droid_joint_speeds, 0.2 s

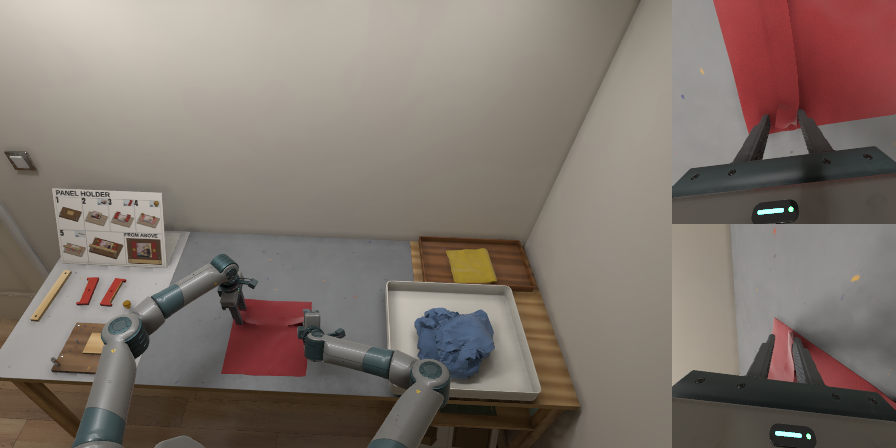R joints 76 37 -96 108 -158 58 -4, 753 -108 36, 77 22 -60, -61 -2 -79, 34. L joints 83 19 -87 60 -93 84 -48, 763 129 20, 0 -7 -100, -100 -1 0, 52. Torso joints 635. Base. Camera -102 -236 1349, 71 3 -70, 5 -100 2

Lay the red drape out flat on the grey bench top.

[0.00, 0.00, 0.00, 0.00, 0.00, 0.00, 0.00, 0.74, 0.00, -0.01, -0.01, -0.03, 0.01, 0.02, -0.01, 0.59, 0.000, 0.000, 0.000, 0.00]
